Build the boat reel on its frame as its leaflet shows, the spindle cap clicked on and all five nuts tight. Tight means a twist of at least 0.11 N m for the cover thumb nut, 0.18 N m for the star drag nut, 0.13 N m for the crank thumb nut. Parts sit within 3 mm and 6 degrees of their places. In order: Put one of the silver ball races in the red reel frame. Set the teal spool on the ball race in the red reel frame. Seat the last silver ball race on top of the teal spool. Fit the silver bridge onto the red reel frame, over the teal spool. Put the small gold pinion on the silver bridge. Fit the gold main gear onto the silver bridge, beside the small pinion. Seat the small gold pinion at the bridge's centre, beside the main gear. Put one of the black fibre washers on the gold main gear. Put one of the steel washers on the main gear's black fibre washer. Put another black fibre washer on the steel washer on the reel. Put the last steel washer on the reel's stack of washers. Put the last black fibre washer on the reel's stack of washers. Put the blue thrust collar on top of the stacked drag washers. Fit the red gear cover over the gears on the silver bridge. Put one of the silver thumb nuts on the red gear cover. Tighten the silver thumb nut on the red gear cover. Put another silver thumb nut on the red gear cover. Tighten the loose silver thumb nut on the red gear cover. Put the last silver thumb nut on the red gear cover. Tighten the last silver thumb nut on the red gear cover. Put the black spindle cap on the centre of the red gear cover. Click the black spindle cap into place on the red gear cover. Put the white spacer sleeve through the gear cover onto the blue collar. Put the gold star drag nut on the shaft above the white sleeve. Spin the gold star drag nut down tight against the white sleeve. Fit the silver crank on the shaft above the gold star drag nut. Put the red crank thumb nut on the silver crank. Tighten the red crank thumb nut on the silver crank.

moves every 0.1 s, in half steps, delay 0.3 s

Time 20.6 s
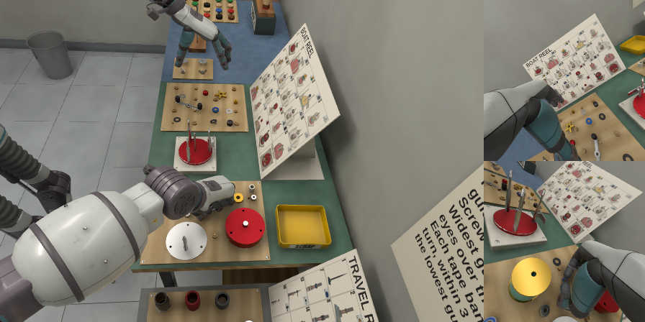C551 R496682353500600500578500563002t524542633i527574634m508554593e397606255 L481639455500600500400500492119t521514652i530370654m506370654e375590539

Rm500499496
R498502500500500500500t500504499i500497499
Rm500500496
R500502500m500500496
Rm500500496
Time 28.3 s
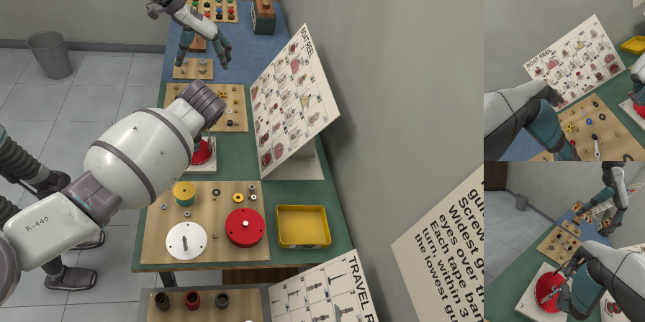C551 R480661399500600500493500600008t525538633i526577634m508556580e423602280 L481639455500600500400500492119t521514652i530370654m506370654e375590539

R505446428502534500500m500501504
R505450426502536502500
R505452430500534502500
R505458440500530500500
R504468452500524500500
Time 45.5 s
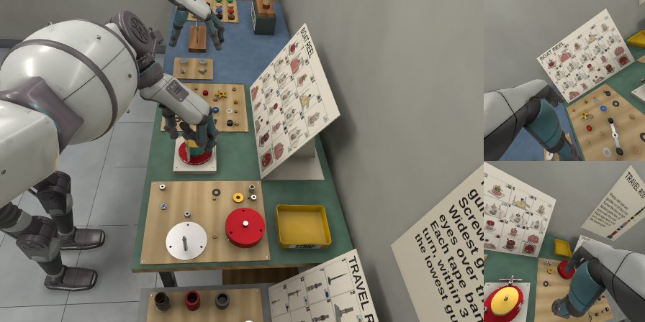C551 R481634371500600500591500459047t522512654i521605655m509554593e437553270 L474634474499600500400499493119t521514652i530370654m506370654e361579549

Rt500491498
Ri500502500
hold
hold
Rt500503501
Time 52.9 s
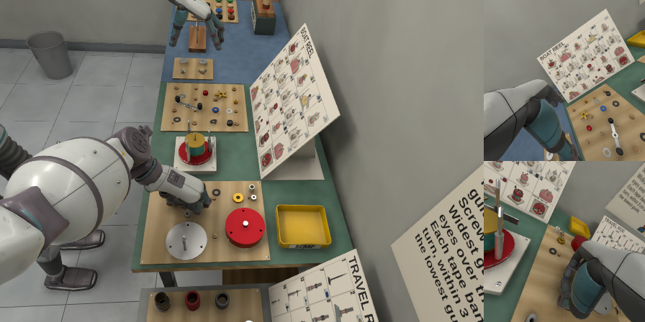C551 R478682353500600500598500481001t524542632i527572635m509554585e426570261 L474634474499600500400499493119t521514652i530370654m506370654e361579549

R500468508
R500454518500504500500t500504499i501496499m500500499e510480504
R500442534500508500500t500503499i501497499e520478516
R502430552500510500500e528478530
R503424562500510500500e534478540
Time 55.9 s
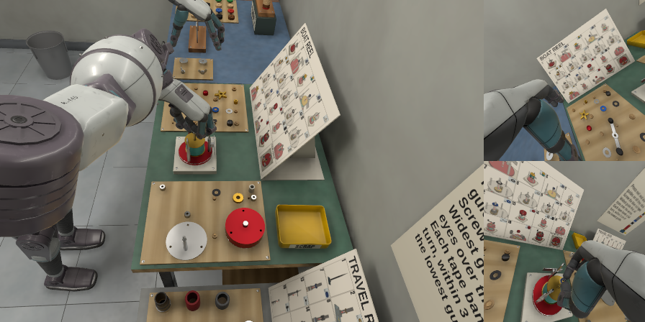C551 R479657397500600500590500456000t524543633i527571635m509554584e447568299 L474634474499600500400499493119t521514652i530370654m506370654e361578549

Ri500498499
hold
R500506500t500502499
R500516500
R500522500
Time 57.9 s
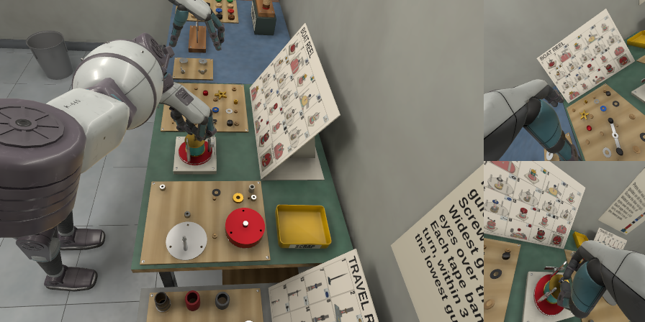C551 R479659397501600500590500456000t524543633i527571635m509556581e447570299 L474634474499600500400499493119t521514652i530370654m506370654e361579549

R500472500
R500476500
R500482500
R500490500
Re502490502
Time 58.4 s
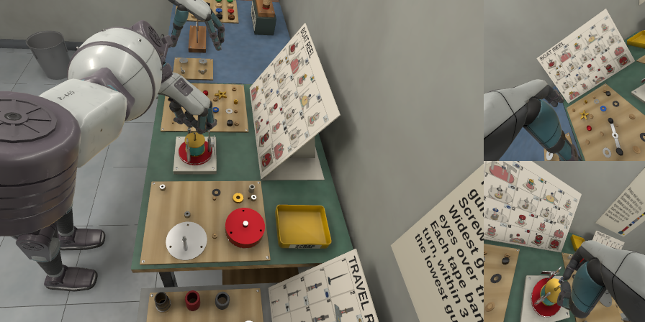C551 R479652397501600500590500456000t524543633i527571636m509554584e447567298 L474634474499600500400499494119t521514652i530370654m506370654e361579549

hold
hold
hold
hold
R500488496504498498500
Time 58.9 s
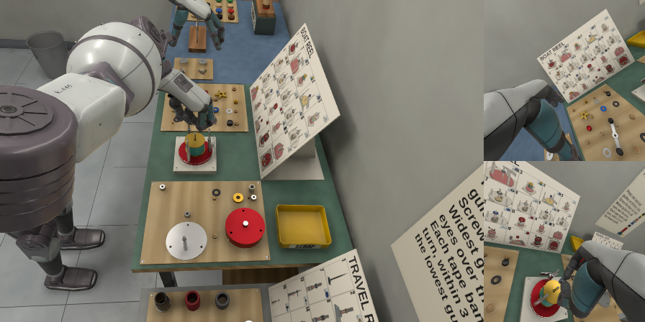C551 R479650397500600500590500456000t524543633i527571636m509554584e448565298 L474634474499600500400499493119t521514652i530370654m506370654e361578549

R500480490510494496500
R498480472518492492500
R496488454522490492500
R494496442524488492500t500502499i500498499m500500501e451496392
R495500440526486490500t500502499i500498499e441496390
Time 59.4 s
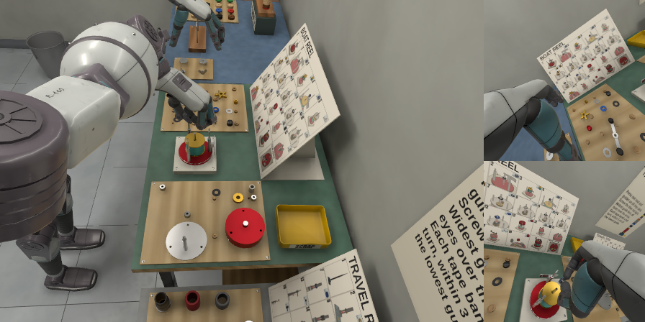C551 R479647396502600505591500459000t524543633i527571636m509554584e447564295 L475634474499600500400499493119t521514652i530370654m506370654e361578549

R496512444526486492500t500502501i500498501m500500509e435506395
R496524448526488494500t500504501i500497501e431514405
R496538456526488494500e431522419
R500546460528488494500t499504500e431526429
R498552462528488494500t500501499i500498499m499500500e433528437
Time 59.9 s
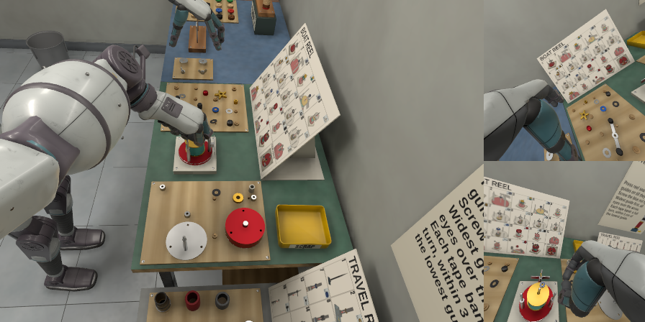C551 R478648383508596527595500469000t524547633i527567635m509554589e434563269 L474634474499600500400499494119t521514652i530370654m506370654e361578549

R498556462528488494500t500503498i501496498m500500497
R498554464528488494500t501503498i501495497m500499496
R498554462528488496500m500499496
R498554462526488496500m500500496
R500554462526488494500m500500496
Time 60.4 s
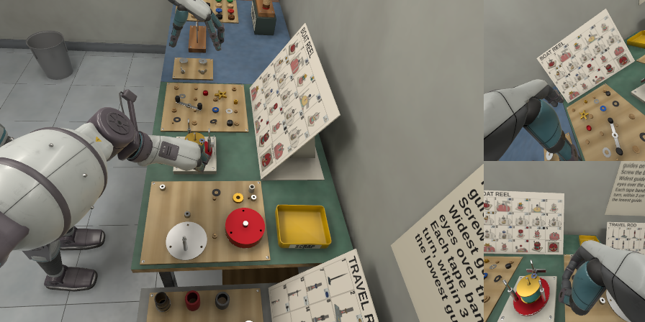C551 R478660374509587549598501480000t524549633i528565635m508554591e417570251 L474634474499600500400499493119t521514652i530370654m506370654e361579549

R498554466526488494500m500500496e444544476
R498550470524490496500m500500496
R498538480516494498500m500500496
R498526490m500500496
R500512500m500500496
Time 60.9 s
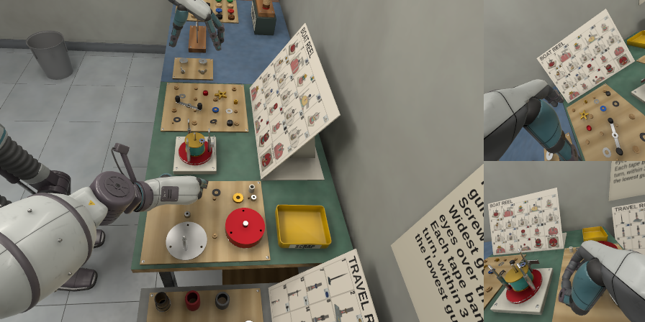C551 R478672366506573568600500491000t524549633i528565635m509554585e402579242 L474634474499600500400499493119t521514652i530370654m506370654e361579549

R500506502m500501497
hold
Rm500502499
R500498500
R502488506496506502500t500499499i500501499m500500503
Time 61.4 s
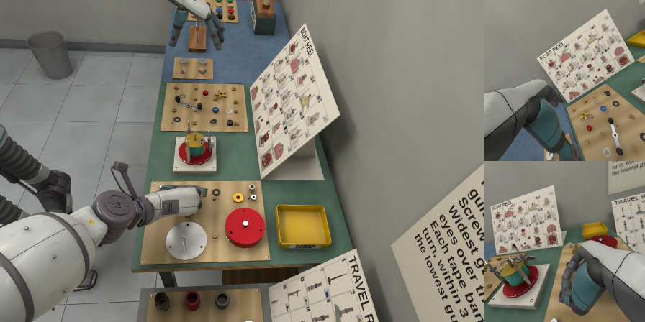C551 R477677365505569572600500493000t524549633i528565635m509554580e397585241 L474634474499600500400499493119t521514652i530370654m506370654e361579549

R502478514492512504500t500492501i499509500m500500507
R502462524486520504500t500488501i498514500m500499512
R502454530482526506500i498513501m500499510e548470522
R502448532480528508500e556472532
R502448534480530510500m500500503e558482538
R502452532478530510500e560490545
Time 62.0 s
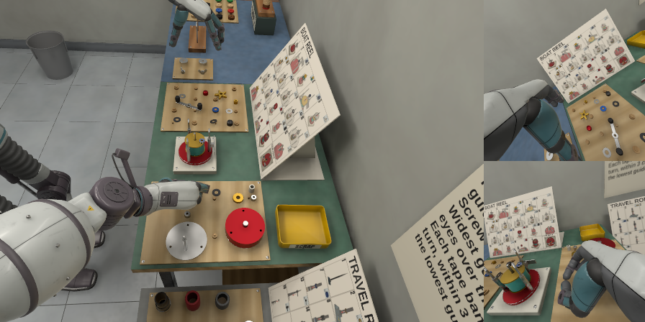C551 R478672367509573568599502484000t524543633i527573635m509555586e401582243 L474634474499600500400499493119t521514652i530370654m506370654e361579549

R502450534478528510500e564494553
R504446534478528508500e567492561
R504450536478530508500e569494569
R506448536480530508500e569494577
R504450536480530510500
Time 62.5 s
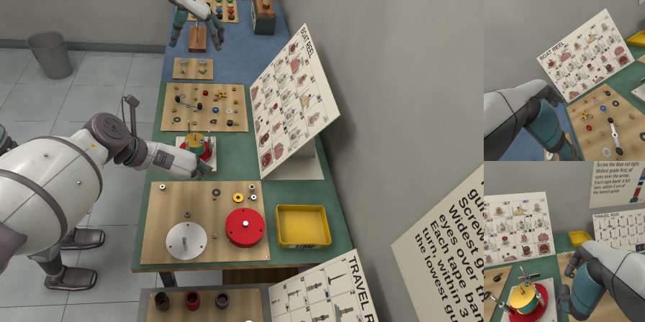C551 R479659374519584550591504458010t524537634i526580636m509554593e415578252 L474634474499600500400499493119t521514652i530370654m506370654e361579549

R504458538478530512500
R508464544480530512500
R510480552482530512500
R512494558482530514500e553512616
R513500560484530516500e545512616
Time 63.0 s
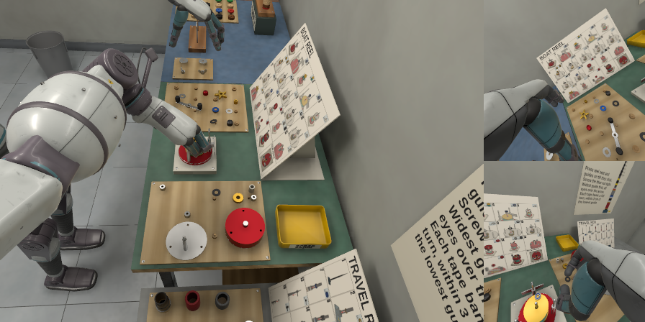C551 R480647382522593529576502435010t524537634i526580636m509554593e432577272 L474635474499600500400499493119t521514652i530370654m506370654e361579549

R512504554486530516500e535516608
R508522538488530518500e523522590
R504538522490528518500e517514574
R504544510490528518500e515498560
R504544504492526516500e512492550
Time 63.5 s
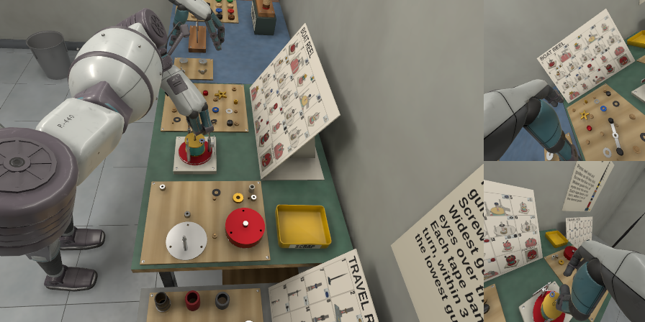C551 R483645395515598511556501417010t524537634i526580636m509554593e444580300 L474634474499600500400499493119t521514652i530370654m506370654e361579549

R502536502494518512500e510492536
R502522502496512508500e508492522
R500510500e504494510
hold
hold
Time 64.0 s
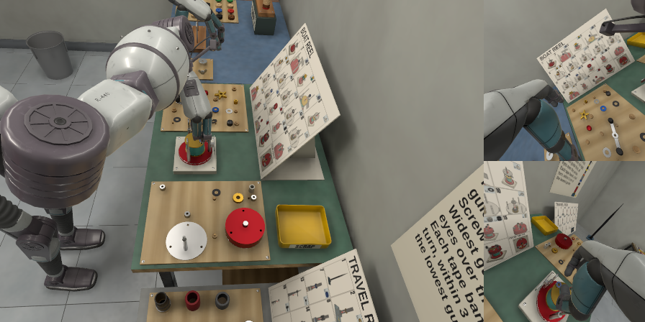C551 R483656397501600501535500406010t524537634i526580636m509554593e447581315 L474635474499600500400499493119t521514652i530370654m506370654e361579549

hold
R502510496e502494498
R504520494e504488500
R504528492e506484502
R504528494e502492502
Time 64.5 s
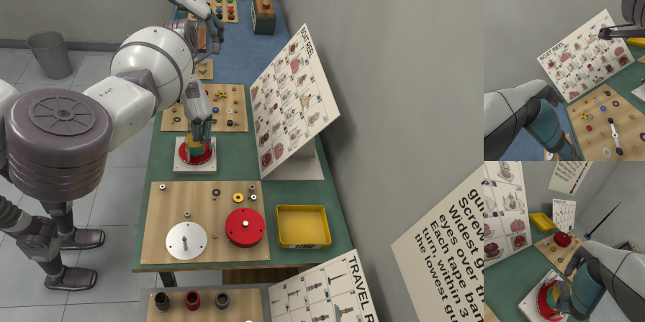C551 R483657397500600500533500405010t524537634i526580636m509554593e448580316 L474634474499600500400499493119t521514652i530370654m506370654e361579549

R502524496
R500518498
hold
R500502500
Rt500503500i500498500
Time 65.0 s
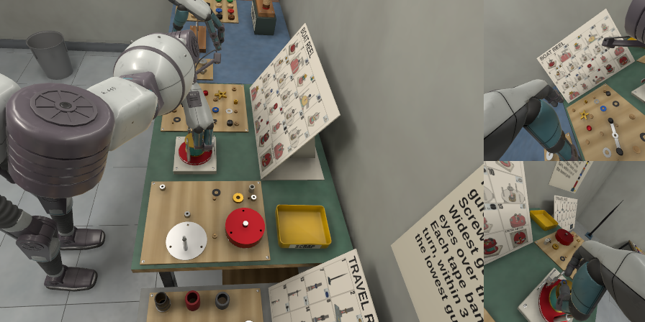C551 R484664396500600500533500405010t524537634i526580636m509554593e448579316 L474634474499600500400499493119t521514652i530370654m506370654e361578549

Rt500506500i501495500
Ri501495500
Ri501495500
Ri500495500
Rt500497500i500498500
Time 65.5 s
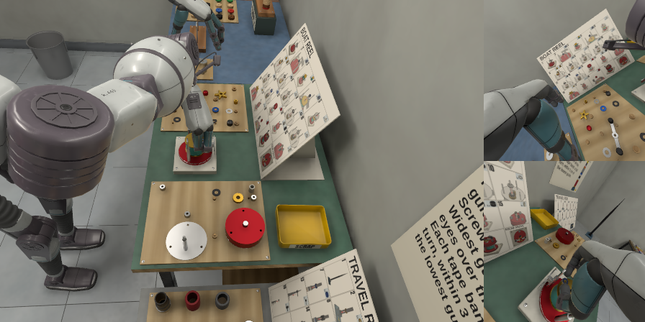C551 R483665396500600500533500405006t524539633i526578636m509554593e448579317 L474634474499600500400499493119t521514652i530370654m506370654e361579549

Rt500499499i500499499m500500499
Rt500501498i500498498m500500496
hold
Rt500503499i500497499m500500496
Rm500500496
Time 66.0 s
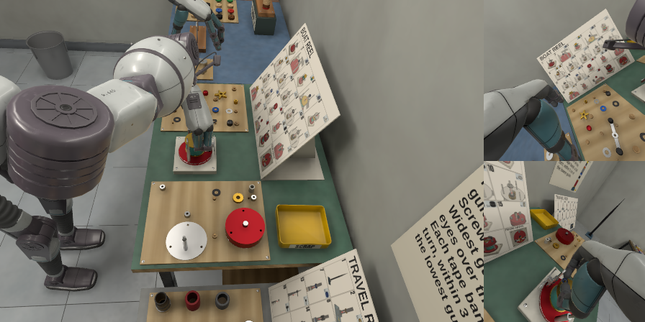C551 R483665396500600500533500405003t524541633i527574636m509554593e448579316 L474634474499600500400499493119t521514652i530370654m506370654e361579549

Rm500500496
Rm500500496
R500500500t501502500i501497500m500500497
R500492500m500500497
R500482500t501503499
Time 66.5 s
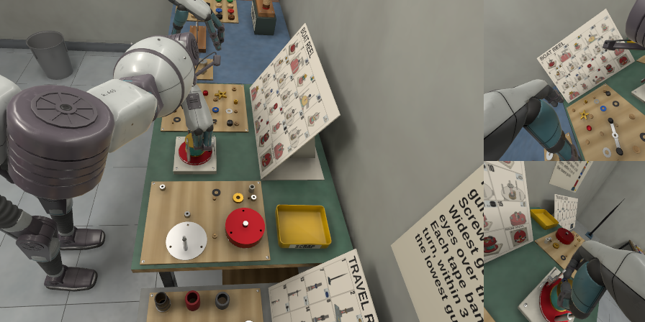C551 R483665396500600500533500405001t524542632i527572635m509555586e448579317 L474634474499600500400499493119t521514652i530370654m506370654e361578549

R500474500t500504499i500497499
R500472500t500505499i500496498m500501499e506482496
R500472500m500501498e512466498
R500472500m500501497e514454502
R498472502500494500500t501505498e510458498
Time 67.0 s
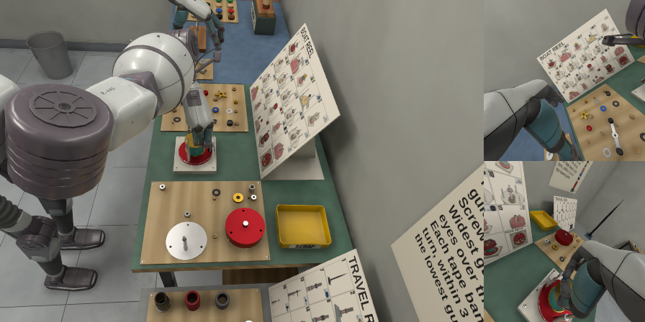C551 R483661396500600500533500405000t524542633i528571636m509555582e448578316 L474634474499600500400499493119t521514652i530370654m506370654e361578549

R496478502500486500500
R492486500500476500500
R492488502500468500500
R492488502500464500500
R490492502500464500500e502474478
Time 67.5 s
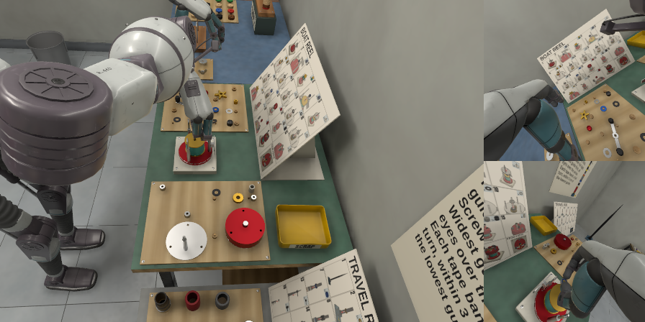C551 R483655396500600500537500407001t524543634i527571636m509556579e451569315 L474634474499600500400499493119t521514652i530370654m506370654e361578549

R490490504500464500500e502472478
R490490504500466502500e500474478
R492492502500466500500e498476476
R492496500502468500500e498478476
R492502502502476500500
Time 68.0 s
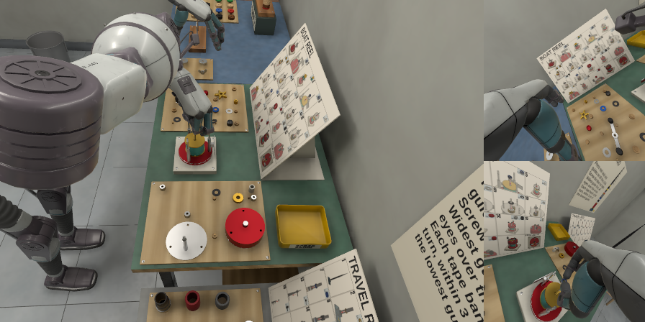C551 R481652397500600500564500423001t524543634i527571636m509556579e451563310 L474635474499600500400499494119t521514652i530370654m506370654e361579549

R496506500500488500500
R498504500500496500500
hold
hold
hold
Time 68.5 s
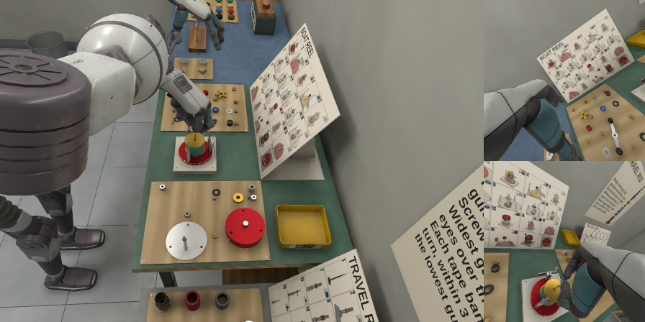C551 R479651397500600500580500441001t524543634i527571636m509556579e451559305 L474634474499600500400499493119t521514652i530370654m506370654e361579549

R500506498
R500512498
R500520498
R500524500
R500522500
R500516500
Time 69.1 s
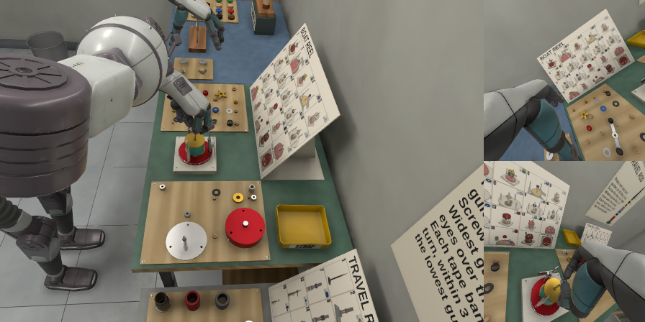C551 R478653397500600500581500441001t524543634i527571636m509556579e451560305 L474634474499600500400499493119t521514652i530370654m506370654e361579549

R500510500
R500510500
hold
hold
hold
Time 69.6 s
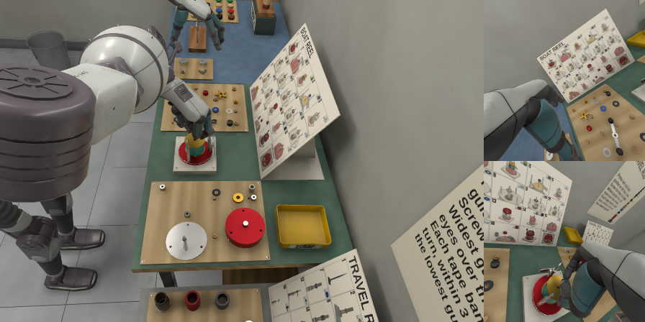C551 R478658397500600500581500441001t524543634i527571636m509556579e450563306 L474634474499600500400499493119t521514652i530370654m506370654e361579549

R500506498
R500514498
R500520498e500506504
R500522500e500506504
R500518500
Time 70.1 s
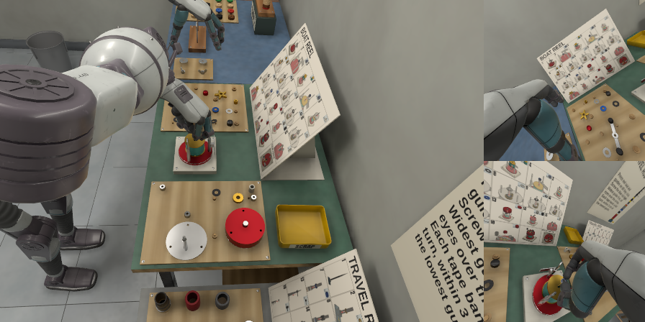C551 R479659397500600500581500441001t524543634i527571636m509556579e450563306 L474634474499600500400499493119t521514652i530370654m506370654e361579549

R500514500
hold
R500502500
hold
hold
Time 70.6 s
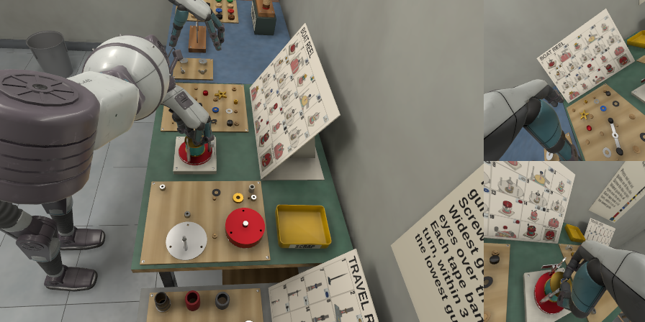C551 R478663397500600500581500441000t524543634i527571635m509556579e450566307 L474634474499600500400499493119t521514652i530370654m506370654e361579549

Rt500503499i500498499
Rt500499500i500499500
Ri500501500
hold
Rt500498500i500503500m500500501
Rt500496500i499505500m500499505
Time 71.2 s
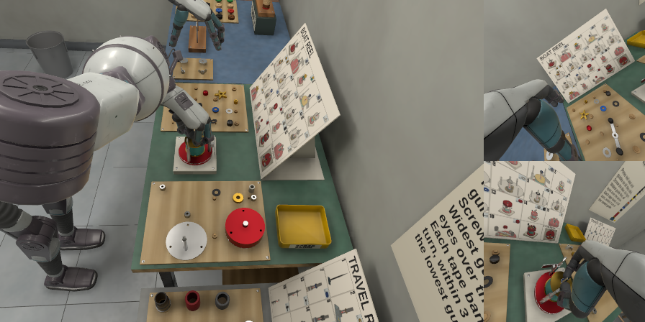C551 R478664397500600500581500441001t524542634i527571636m509556579e450566307 L474634474499600500400499493119t521514652i530370654m506370654e361579549

Ri499505500m500500507
Rt500498500m500500507
Rm500500507
Rm500499506
R500494500m500499505
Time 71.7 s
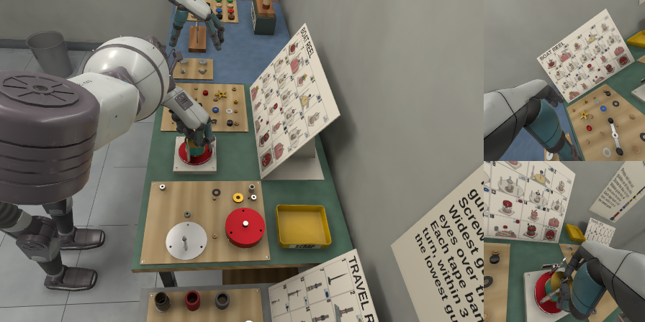C551 R478664397500600500581500441007t524539634i526577636m509555584e450566307 L474634474499600500400499493119t521514652i530370654m506370654e361579549

R500486500
R500470500
R500452500m500500501e504470492
R500442488500496500500e502460478
R504442468500492500500e496456456
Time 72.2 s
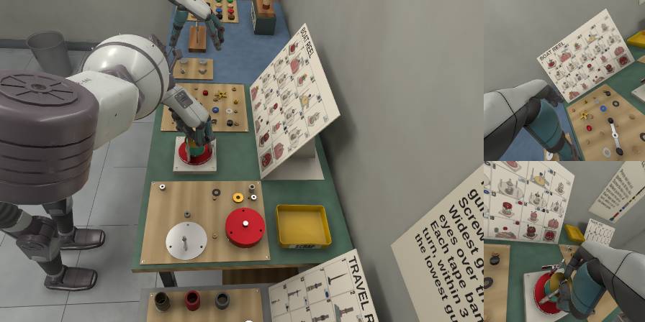C551 R479662397500600500581500441007t524538634i526577636m509554592e450565306 L474634474499600500400499493119t521514652i530370654m506370654e361579549

R504446448500488502500e485454434
R505442432500484502500e477448418
R505444426500484500500e469448412
R503454428500484500500e467458416
R504458442500486500500e467464426
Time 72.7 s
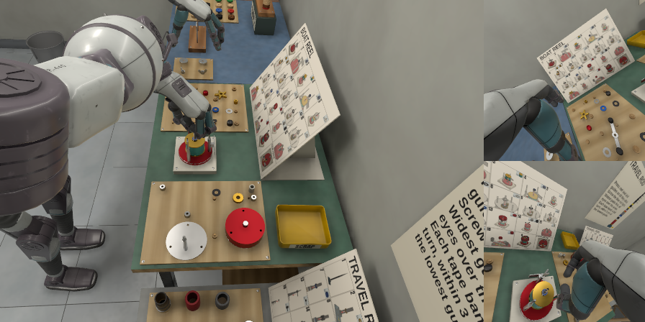C551 R479647389500600500585500447007t524538634i526577636m509554593e449555297 L474634474499600500400499494119t521514652i530370654m506370654e361579549

R504464454500488502500e472472442
R504472468500492502500e478478458
R502484478500496500500e486486474
R502494488
hold
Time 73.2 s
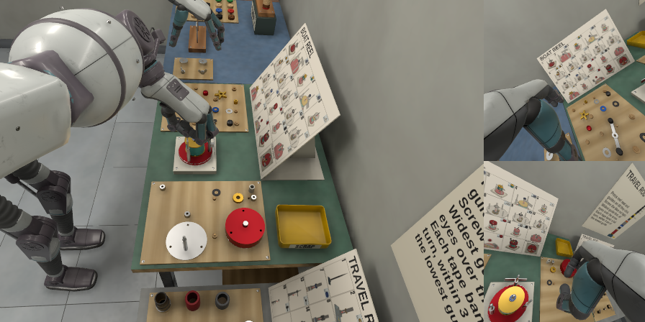C551 R480635373500600500591500458007t524538634i526577636m509554593e441544277 L474634474499600500400499493119t521514652i530370654m506370654e361579549

hold
R500498500
hold
hold
hold
Rt501497505i499506507
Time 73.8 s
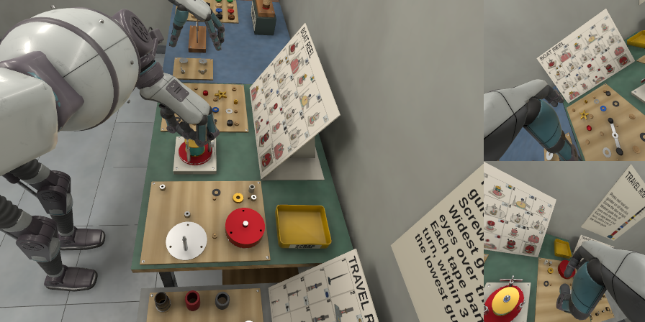C551 R481634371500600500591500459007t524538634i526577636m509554593e439542273 L474634474499600500400499493119t521514652i530370654m506370654e361579549

Rt500483516i496521517
Rt501464520i496540518
Rt499457513i497540510
Rt498466503i499530500
Rt497481498
Rt498491498
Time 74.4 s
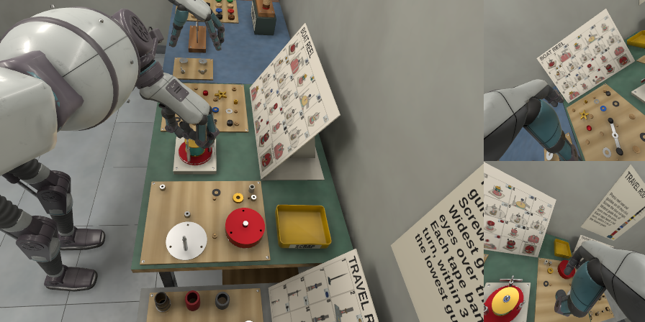C551 R481634371500600500591500459034t525522649i522599653m509554593e439542273 L474634474499600500400499493119t521514652i530370654m506370654e361579549

hold
hold
R500504492500490500500t500506502i500493502
R500508484500480500500t500510502i500490502
R500512474500470500500t500513501i500487501
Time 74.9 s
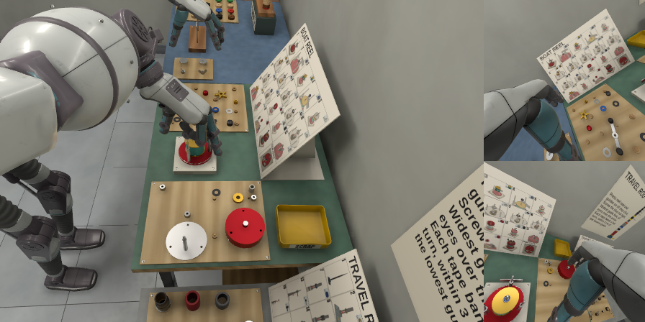C551 R481634371500600500591500459085t522487652i521629653m509554593e439542273 L474634474499600500400499493119t521514652i530370654m506370654e361579549

R500514468500466500500t500512500i500489500
R500516466500464500500t500509500i500490500e460492444
R500516468500462500500t499509500i500490500e458490446
R500514468502462500500t500510500i500489500e456494446
R500516468502462500500t500510500i500489500e456496446
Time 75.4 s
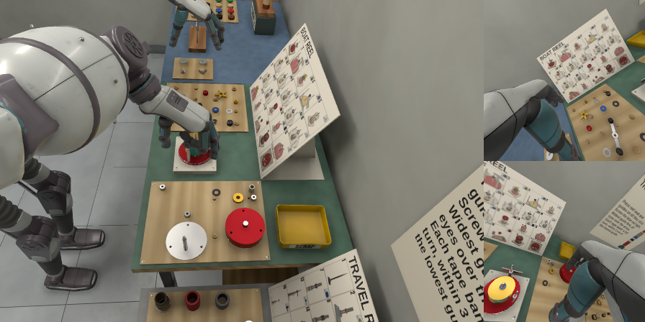C551 R480636365500600500598500481062t522501653i521614654m509554593e433542265 L474634474499600500400499494119t521514652i530370654m506370654e361579549

R500516466502462500500t500510500i500489500e456498450
R502512466502464500500t500509500i501489500e456494456
R502514468502464500500t500509500i501489500e458494460
R500516468502462500500t500509500i501489500e462492464
R500518468500462500500t500510500i500495500
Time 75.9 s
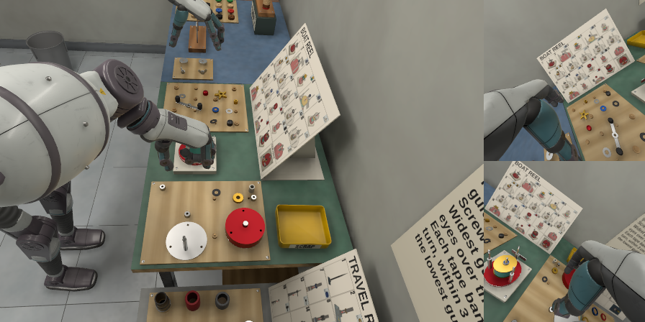C551 R481640357500600499599500515040t521515654i521597655m509554593e423540252 L474634474499600500400499493119t521514652i530370654m506370654e361579549

R502516466500464500500t500510500i500496500
R502514468502464502500t500507499i501491499m500500499e470494476
R500516468502464502500t500500499i500499500m499500500e472500478
R500518466500464500500t500501500i500501500e476500480
R500516466500462500500i500503500m500500501e482498486
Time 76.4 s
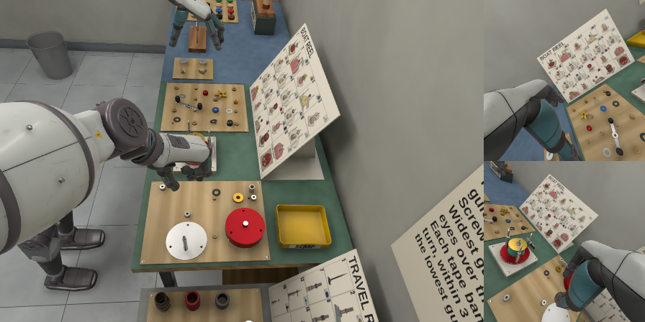C551 R481645349500600499588500548020t521529654i522586655m509554593e414538243 L474634474499600500400499493119t521514652i530370654m506370654e361579549

R502514468500462502500i500501500e488492490
R502514470500464502500e494486496
R502516472500466500500e502484502
R504514472500468500500e498494500
R502516470500468502500e490522492
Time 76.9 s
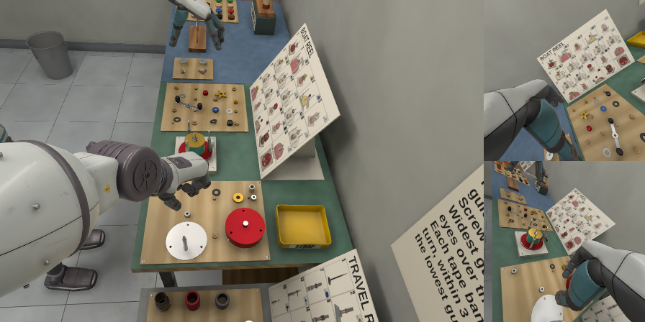C551 R481649340500600499567501575018t522531653i523584654m509554593e408537239 L474634474499600500400499493119t521514652i530370654m506370654e361579549

R502514468500464500500
R498518466500462500500
R502514468500462500500
R502514470500464502500
R500518470500464502500
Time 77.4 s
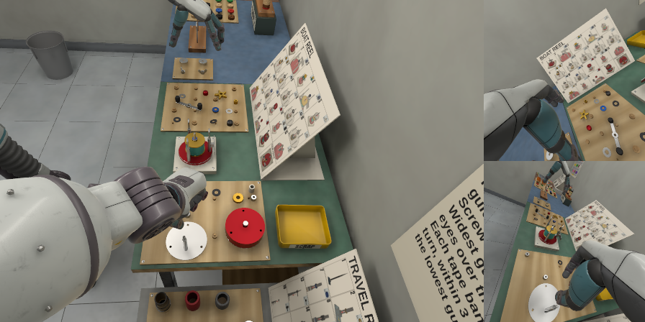C551 R481653333500600499540500592018t522531653i523584655m509554593e406540238 L474635474499600500400499494119t521514652i530370654m506370654e361579549

R500514474500470500500
R500510482500478500500e508508506
R500504490498486500500
hold
hold
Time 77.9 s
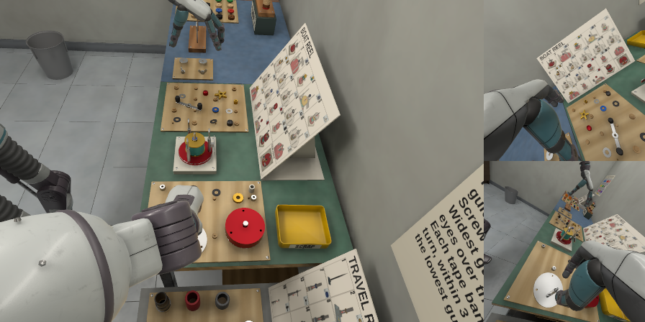C551 R481656325500600501510499599018t522531653i523584655m509554593e404549237 L474635474499600500400499493119t521514652i530370654m506370654e361579549

hold
R498514500
R496526502500502500500
R496540502
R500546500
